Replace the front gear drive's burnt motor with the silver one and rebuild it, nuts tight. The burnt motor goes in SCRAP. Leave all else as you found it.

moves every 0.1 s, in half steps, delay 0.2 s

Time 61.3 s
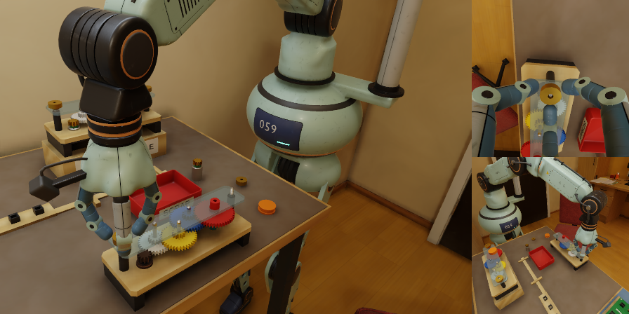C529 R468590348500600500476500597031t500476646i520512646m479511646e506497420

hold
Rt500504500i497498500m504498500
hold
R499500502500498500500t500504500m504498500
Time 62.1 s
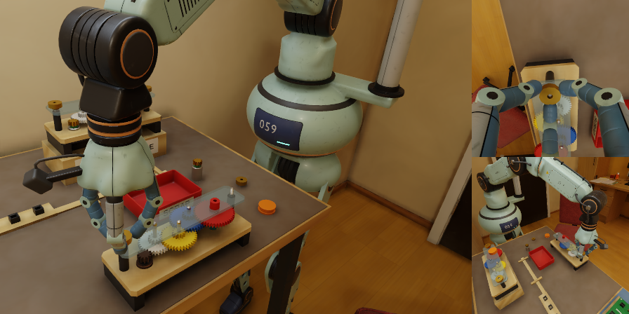C529 R468590348500600500482500598023t500480647i517510646m483509647e506497420

R498500499500396500500t500508497i493496496m509496495
R500500500501386498500t500512496i489493494m514493493
R500500500501384498500t500511495i488491493m514492492
R500498500500386500500m513492493
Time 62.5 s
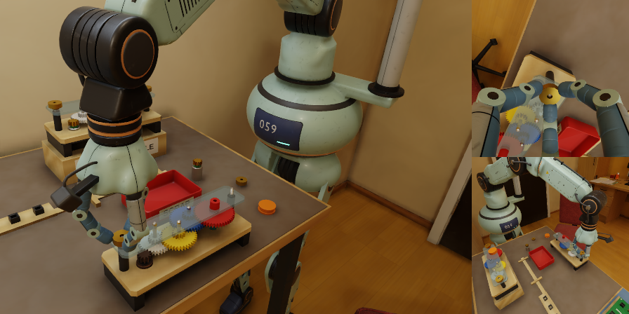C529 R468590348499600500425500567021t500481646i515510646m484509646e506497420

R500498500500384500500
R500498500501382498500i489491494
R500498500501384498500
R500498500501384498500
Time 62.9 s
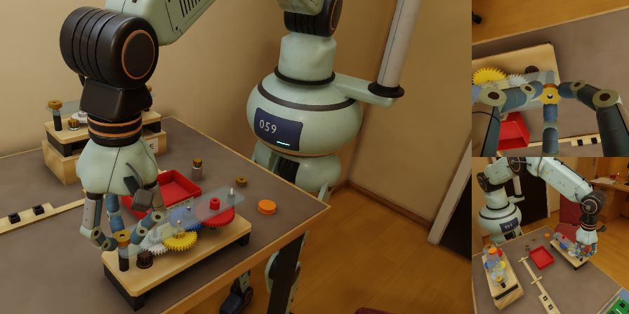C529 R468590348499600500401499486019t500482646i514510646m485509646e506497420

R502498501501384498500
R502498501498384499500
R502498501498384499500
R499498502501384498500
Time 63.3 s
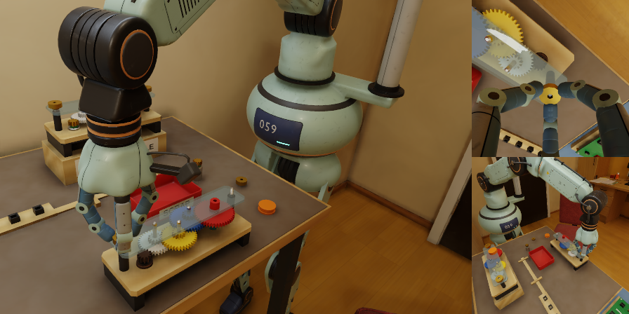C529 R468590347500600500447500415019t500482646i514510646m485509646e506498420

R499500502503384500500
R499498502500384500500
R500498503500386500500
R499498502500384500500
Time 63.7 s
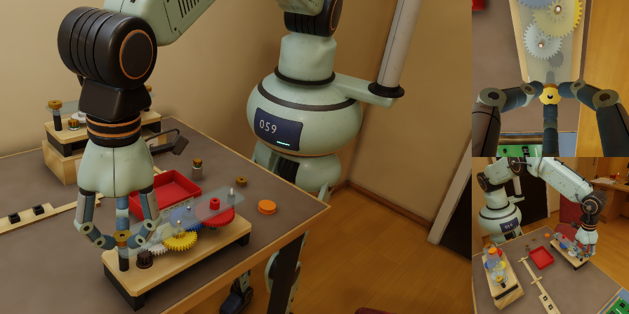C529 R468590347500600500530500405019t500482646i514510646m485509646e506498420

R499498502500382500500
R499498502501384498500
R499498502501384498500i490490493
R499500502500384500500
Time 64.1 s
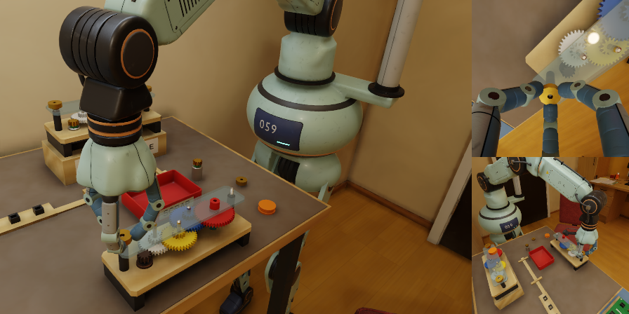C529 R468590347500600500593500462019t500482646i514510646m485509646e506497420

R499498502500386500500
R499498502500384500500
R497498500500392500500
R497498500500432500500
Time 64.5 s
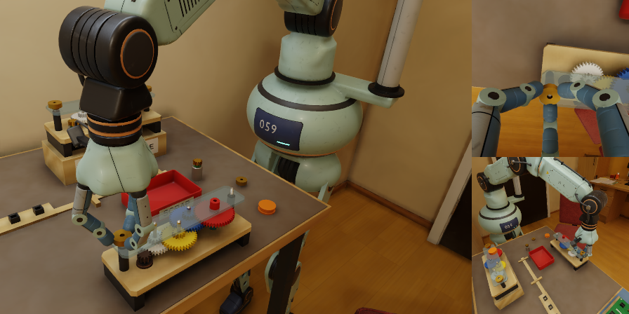C529 R468590348500600500589500546019t500482646i514510645m485509646e506497420

hold
Rt500511495i491490494m513493493
hold
Rt500508496i493492496m510494495
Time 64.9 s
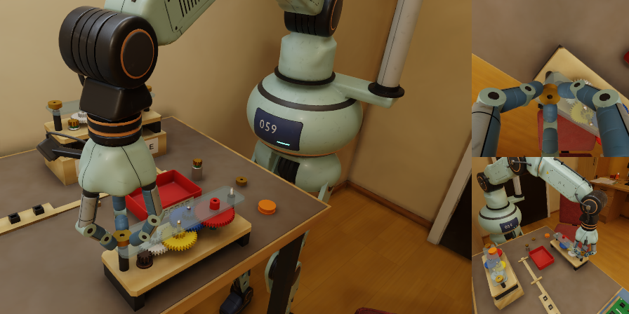C529 R468590348500600500563500578019t500482646i514510645m485509646e506497420

Rt500503499i498498499m503498499
R498498499500506500500t500499500i501501500m499500500
R498500499500528500500t500497500i503502500m497501500
R500500500500556500500t500496500
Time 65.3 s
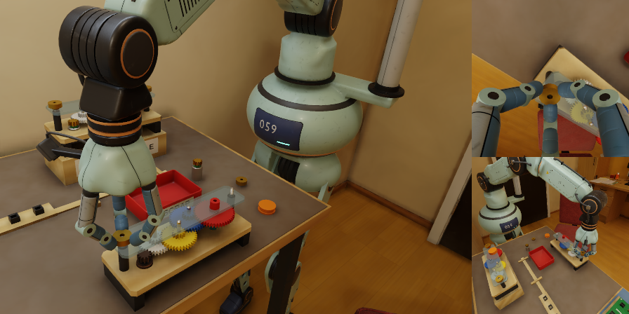C529 R468590348500600500563500578021t500482646i515511646m484509647e506497420

R500500500499586502500t500497500
R500500500499606502500
R500500500500612500500i501500500m499501500
R500500500500616500500i502500500
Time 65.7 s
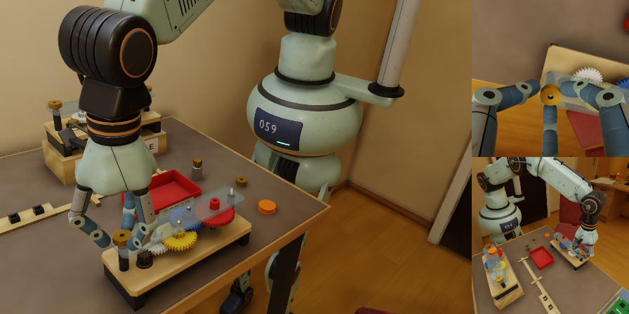C529 R468590348500600500592501539027t500478646i517512646m482510646e506497420

R500500500500616500500t500499500m499501500
R500500500500614500500i502500500m499501500
R500500500500614500500i502500501
R500500500500616500500
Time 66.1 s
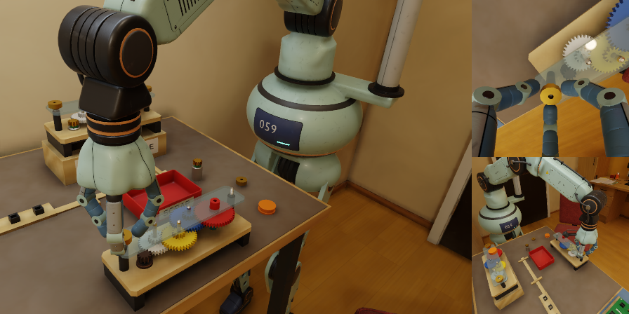C529 R468590347500600500590500456029t500477646i519512646m481511646e506497420

R500500500500614500500
R500500500502614501500
R500500500502616501500
R500500500499614502500
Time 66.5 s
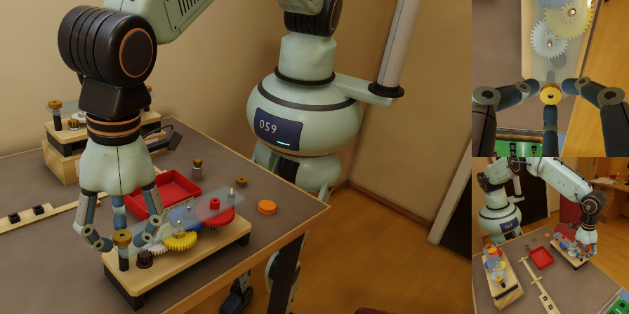C529 R468590348500600500524500403031t500477646i521512647m480512646e506497420

R500500500499614502500
R500500500500614500500
R500500500500614500500
R500500500499614502500
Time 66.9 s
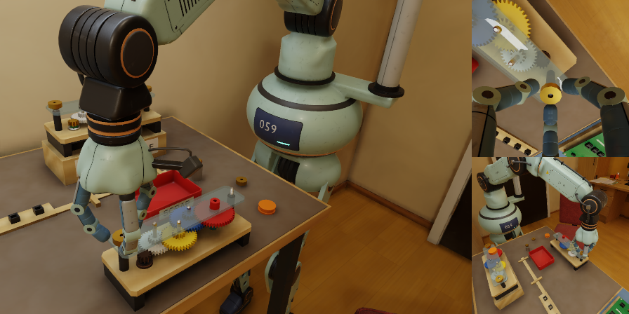C529 R468590348500600500441500419031t500477646i521512647m480512646e506497420

R500500500499614502500
R500500500500614500500
R500500500500614500500
R500500500499614502500
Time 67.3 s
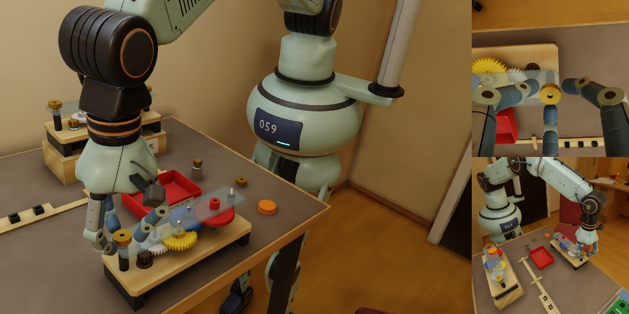C529 R468590348500600500400500492031t500477646i521512647m480512646e506497420

R500500500499614502500
R500500500500614500500
R500500500500614500500
R500500500502604501500
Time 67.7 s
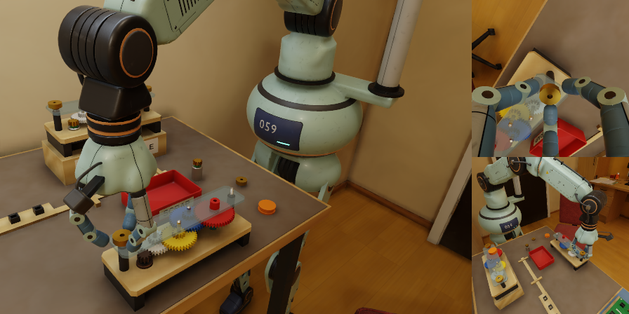C529 R468590348500600500430500571031t500477646i521512647m480512646e506497420

R500500500502568501500
hold
R500500500499504502500
hold
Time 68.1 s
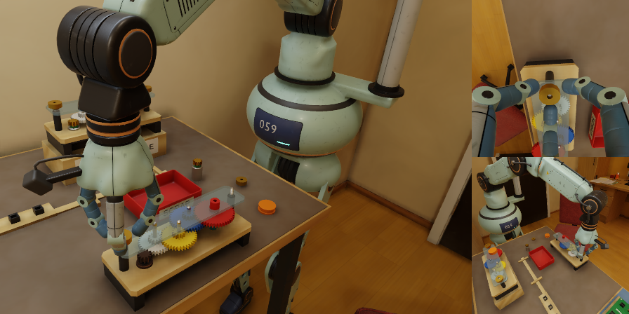C529 R468590348500600501483499599031t500477646i521512647m480512646e506498420

hold
Rt500504500i495497500m504497500
R500500500500498500500
Rt500504500i495497500m504497500
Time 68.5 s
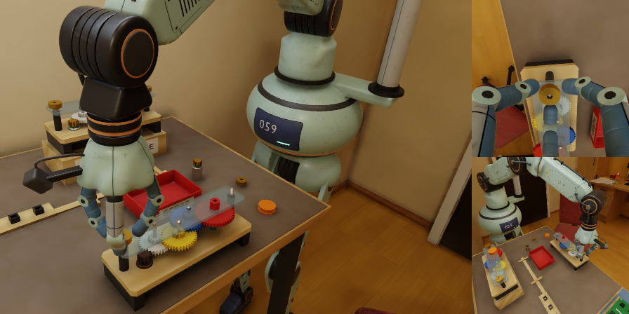C529 R468590348499600500484500599031t500477646i521512647m480512646e506497420

R501500498500494500500t500504500i495497500m504498500
R501500498501472498500t500501500i498499499m501500499
R500500500501446498500t500504498i493496496m506496497
R500500500500418500500t500507496i489492493m511494494
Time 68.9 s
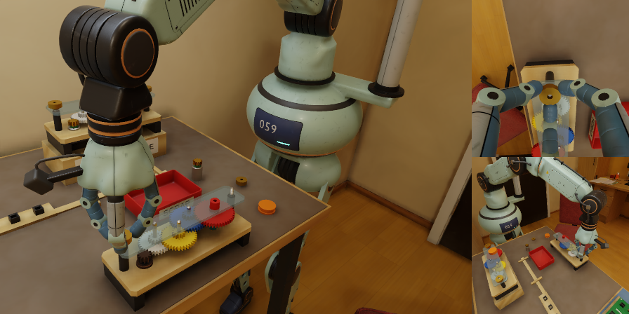C529 R468590347499600500479500598022t500481647i516510648m483509647e506497420

R500500500498396499500i490492494m510495495
R502498501500386497500t500508497m511495495
R500498500500384500500t500509496i489491493m512494494
R500498500500384500500t500510496i487491493m513493494
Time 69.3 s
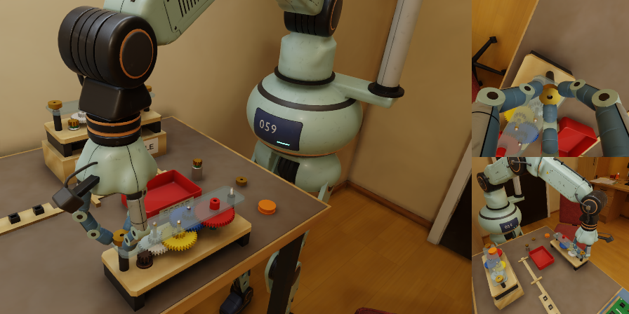C529 R468590348500600500424500565020t500481646i515510646m484509646e506497420

R502498501500384500500
R502498501501386498500
R502498501501384498500
R500498500501384498500
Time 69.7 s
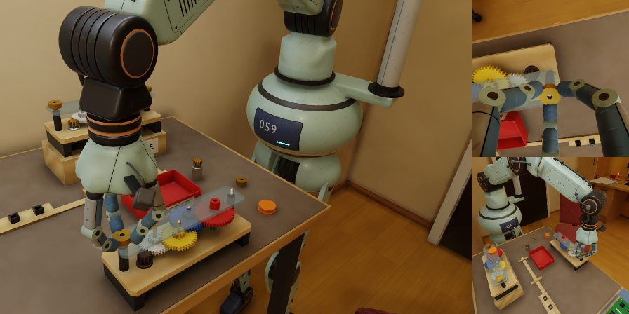C529 R468590347499600500401499484020t500482646i515509646m485509646e506497420

R500498500500384500500
R500498500500382500500
R502498501501384498500
R499498502501386498500
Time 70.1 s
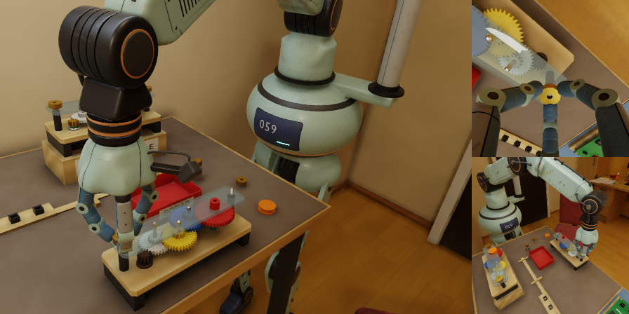C529 R468590347499600500449500414020t500482646i515509646m485509646e506497420

R499500502501384498500
R499498502500386500500
R499498502500384500500
R499498502500384500500
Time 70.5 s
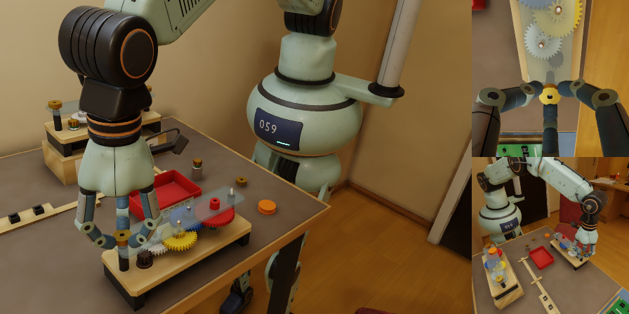C529 R468590347500600500531500405020t500482646i515509646m485509646e506498420

R500498500501386498500
R500498500501384498500
R500500500500386500500
R498500499500384500500
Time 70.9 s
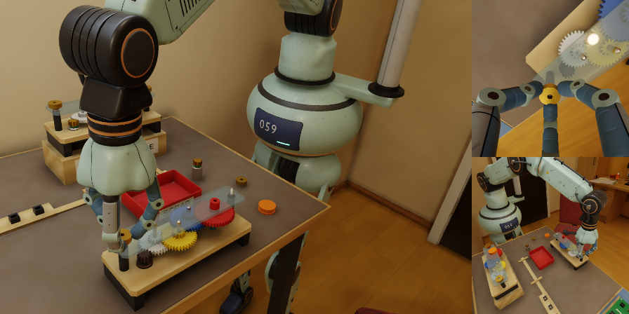C529 R468590348500600500593500462020t500482646i515509647m485509646e506497420

R498498499500384500500
R498498499501382498500
R500498500500392500500
R500500500500432500500
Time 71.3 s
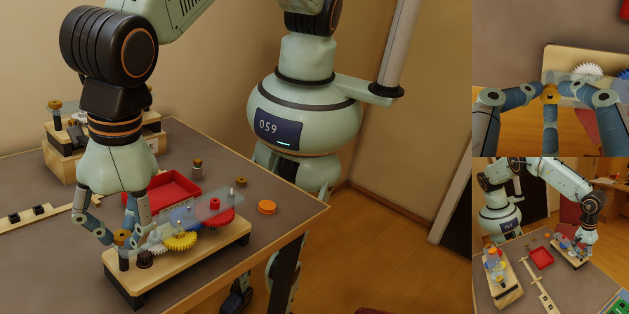C529 R468590348500600500589500546020t500482646i515509647m485509646e506497420

hold
R500498500500496500500
hold
hold
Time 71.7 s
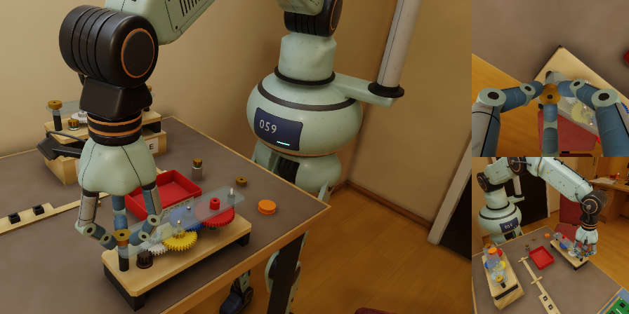C529 R468590348500600500563500578020t500482646i515509647m485509646e506497420

hold
hold
Ri487490492m512492493
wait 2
Rt500505498i493495497m506496497
R500498497500506500500t500501500i500501500m500501500
R500498497500528500500t500498500i502501500m498501500
R500498500500556500500t500496500i503502500m497502500
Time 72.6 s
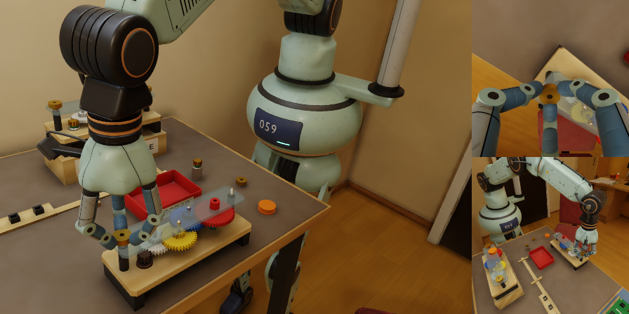C529 R468590348500600500563500577021t500481646i516509647m484509646e506497420

R500500500500584500500m497501500
R500500500499606502500t500498500
R500500500499616502500i502501500m498501500
R500500500500618500500t500499500
